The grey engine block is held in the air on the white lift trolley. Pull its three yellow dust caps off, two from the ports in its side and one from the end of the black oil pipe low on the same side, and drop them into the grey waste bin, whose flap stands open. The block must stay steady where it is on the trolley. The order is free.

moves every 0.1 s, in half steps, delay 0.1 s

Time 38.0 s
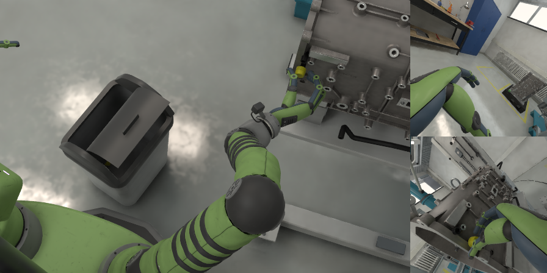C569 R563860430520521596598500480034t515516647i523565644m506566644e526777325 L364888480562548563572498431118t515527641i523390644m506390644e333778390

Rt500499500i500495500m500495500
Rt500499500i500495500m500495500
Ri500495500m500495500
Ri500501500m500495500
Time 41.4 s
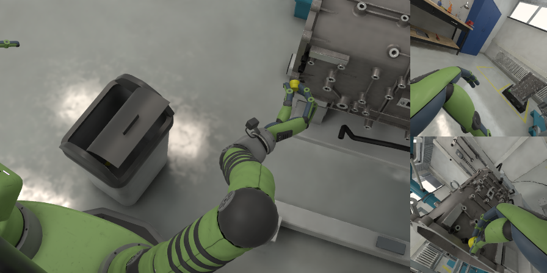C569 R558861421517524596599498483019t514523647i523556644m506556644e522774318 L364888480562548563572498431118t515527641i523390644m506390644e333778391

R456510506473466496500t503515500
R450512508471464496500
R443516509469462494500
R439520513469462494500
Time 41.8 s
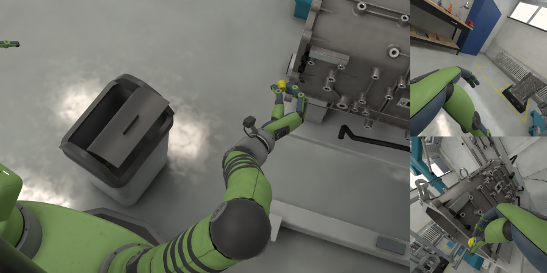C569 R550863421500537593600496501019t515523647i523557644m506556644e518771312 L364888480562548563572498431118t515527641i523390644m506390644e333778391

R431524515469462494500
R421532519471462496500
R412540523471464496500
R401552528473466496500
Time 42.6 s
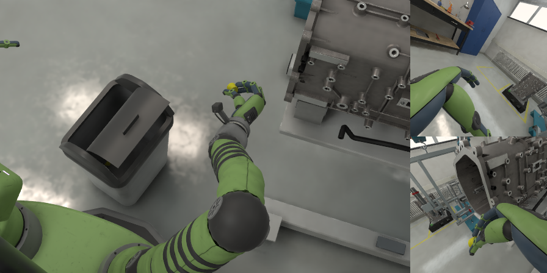C569 R521878428470565570591497542019t515523647i523557644m506556644e519772317 L364889480562548563572498431118t515527641i523390644m506390644e333778391

R391576535497496499500e531546624
R388578535
R389578536499498498500
R389578536
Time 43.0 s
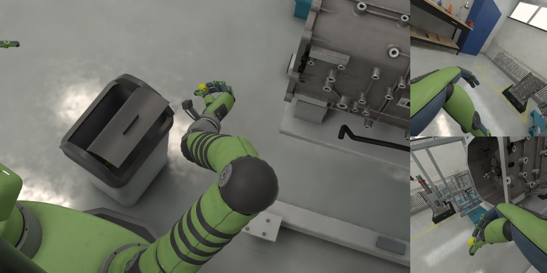C569 R502891434468567567589498545019t515523647i523556644m506556644e524779337 L364888480562548563572498431118t515527641i523390644m506390644e333778391

R390578538
R389580536498498501500
R389580536
R390580533t500515500i498489496
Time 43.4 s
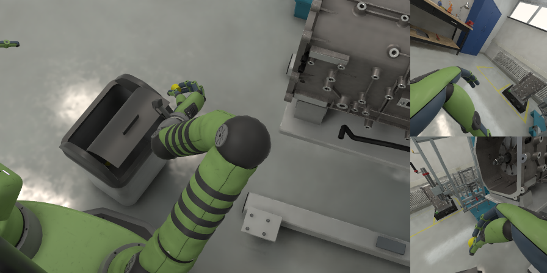C569 R484905440468568566589498546019t515523647i523556644m506556644e521791361 L364889480562548563572498431118t515527641i523390644m506390644e333778390

R390580533
R390580531499498498500
R391580528e430594600
R391582525
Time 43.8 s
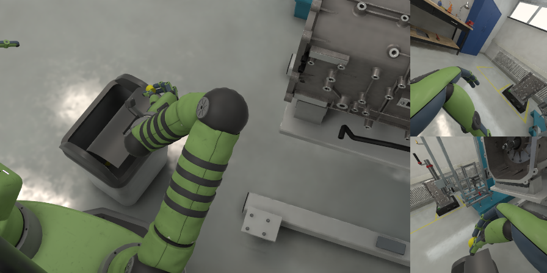C569 R465918446467568565589499546018t514523647i523556644m506556644e511805382 L364889480562548563572498431118t515527641i523390644m506390644e333778390

R393582524498498501500
R393584520498496501500
R395586516497496499500
R399586511
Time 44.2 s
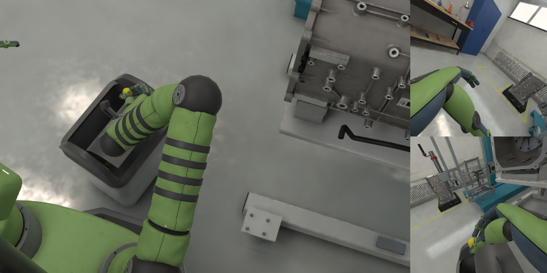C569 R447932451466569564588499548018t514523647i523556644m506556644e499821396 L364889480562548563572498431118t515527641i523390644m506390644e333778390

R406582508497496499500
R418572504
R433558502
R450544500500498500500
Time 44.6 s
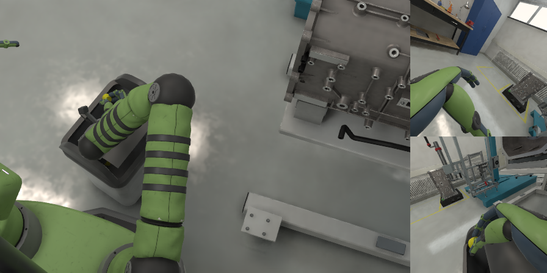C569 R431947452465570562587500549018t514523647i523556644m506556644e484835404 L364889480562548563572498431118t515527641i523390644m506390644e333778390

R461532500
R477520498
hold
hold
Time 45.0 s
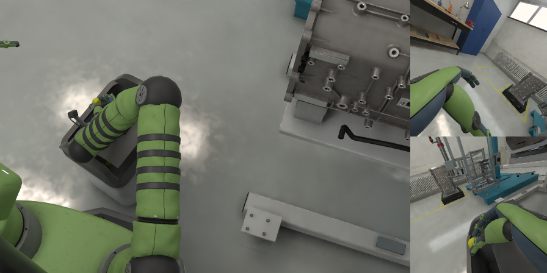C569 R423953453465570562587499550018t514523647i523556644m506556644e477842406 L364889480562548563572498431118t515527641i523390644m506390644e333778390

hold
Rt502511500i498493497m500494498
Rt501504500i499497499m500498499
Rt500499500i500501500m500501500
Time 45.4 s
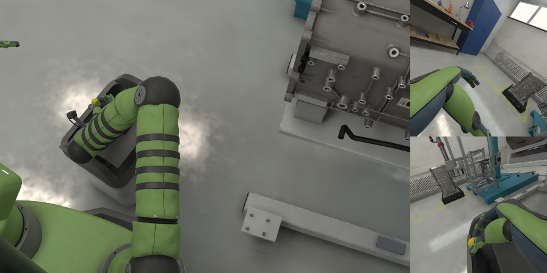C569 R423954453465570562586499550019t515522647i523557644m506556644e477842406 L364889480562547563572498431118t515527641i523390644m506390644e333778390

Rt499499500i500501500
Rt499498500i500501500m500502500
R499498498t500498500i500502499m500502499
Rt500496500i500504499m500504499
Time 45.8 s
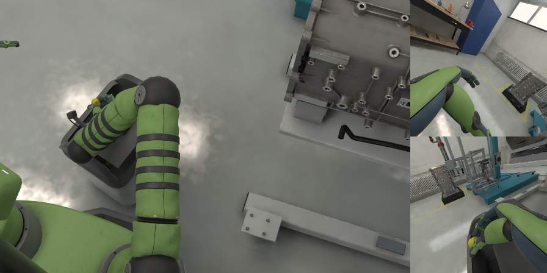C569 R423954452465570562586500550024t514520647i523558644m506558644e477842406 L364889480562547563572498431118t515527641i523390644m506390644e333778390

hold
Ri500505501m500506501
R502498499t501500499m500504500
Ri500502500
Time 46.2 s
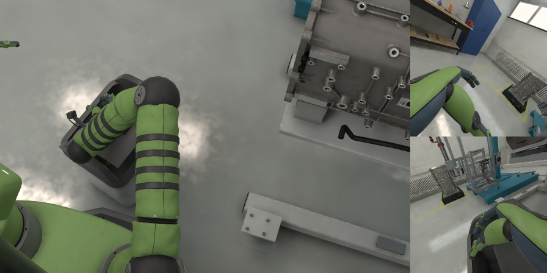C569 R422954452465570562586500550033t514516647i523564644m506564644e477842406 L364889480562547563572498431118t515527641i523390644m506390644e333778390

hold
hold
hold
hold
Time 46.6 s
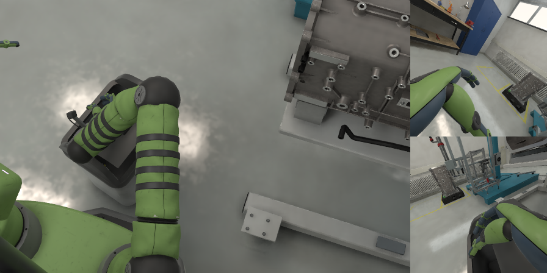C569 R423954453465570562586500550033t515517647i523565644m506565643e477842406 L364889480562547563572498431118t515527641i523390644m506390644e333778390

hold
hold
hold
hold
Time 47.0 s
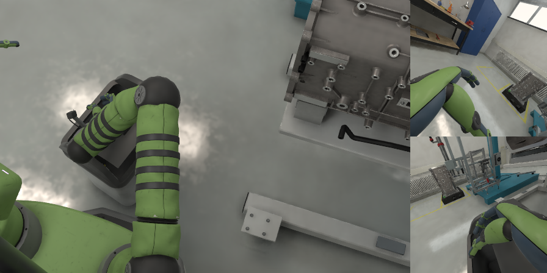C569 R423954453465570562586500550033t515517647i523565644m506565643e477842406 L364889480562547563572498431118t515527641i523390644m506390644e333778390

hold
hold
R501496497t500499500
R504488492t500493499i500506500m500506500
R510474483t500488499i500512500m500512500
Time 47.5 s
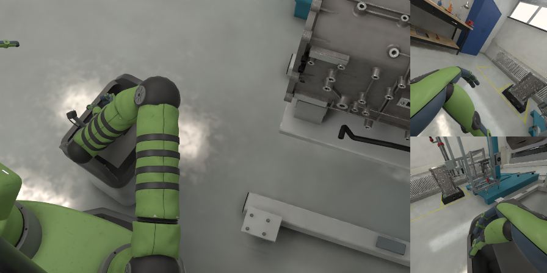C569 R422954452465570562586500550033t515517647i523565644m506565643e477842406 L364889480562547563572498431118t515527641i523390644m506390644e333778390

R519458468t500483498i500516500m500516500e526466492
R526442456t500486498i500512500m500512500
R536430439
R541420429
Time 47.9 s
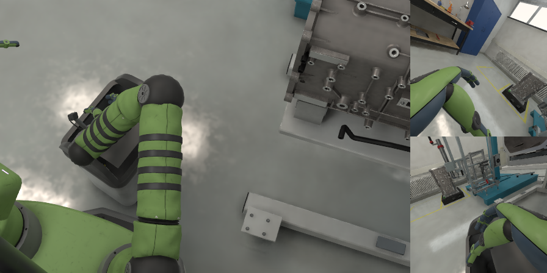C569 R425948448465570561586500550065t515502645i523581644m506581644e480838405 L364889480562547563572498431118t515527641i523390644m506390644e333778390

R549420419
R549422416
R548432421
R540444430
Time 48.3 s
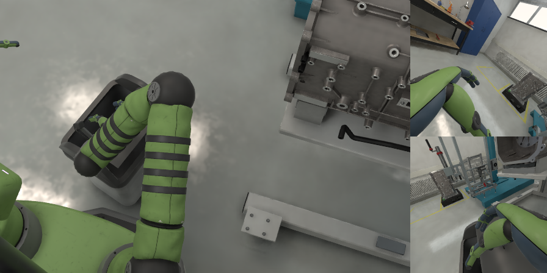C569 R432935436465570562586499550069t515499645i523583644m506583643e487825400 L364889480562547563572498431118t515527641i523390644m506390644e333778391

R532458444
R522470458
R515480476
hold
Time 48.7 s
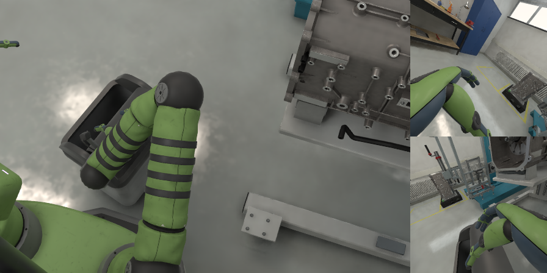C569 R438927426465570562586500550069t515499645i523583644m506583643e491817396 L364889480562547563572498431118t515527641i523390644m506390644e333778391

hold
hold
hold
hold
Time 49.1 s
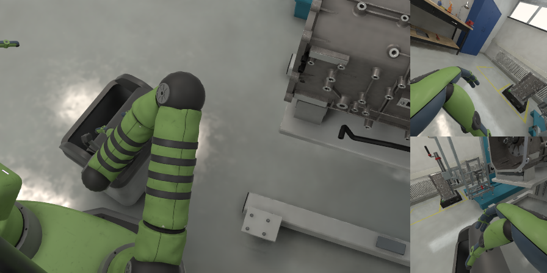C569 R439926425465570562586500550069t515499645i523583644m506583643e491816396 L364889480562547563572498431118t515527641i523390644m506390644e333778391

hold
hold
hold
hold
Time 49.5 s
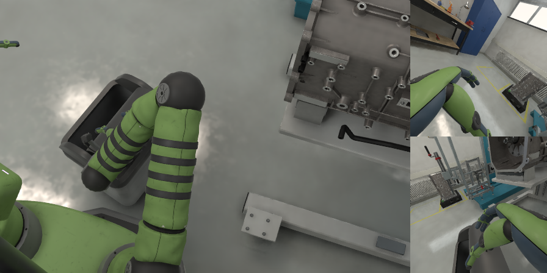C569 R439926425465570562586500550069t515499645i523583644m506583643e491816396 L364889480562547563572498431118t515527641i523390644m506390644e333778391

hold
hold
hold
hold
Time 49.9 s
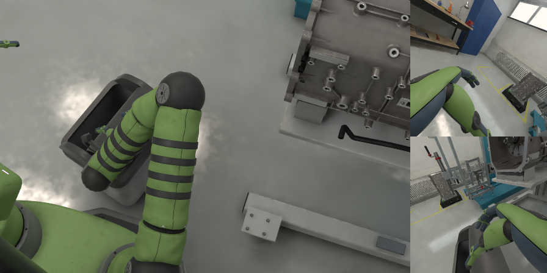C569 R439926425465570562586500550069t515499645i523583644m506583643e491816396 L364889480562547563572498431118t515527641i523390644m506390644e333778391

done
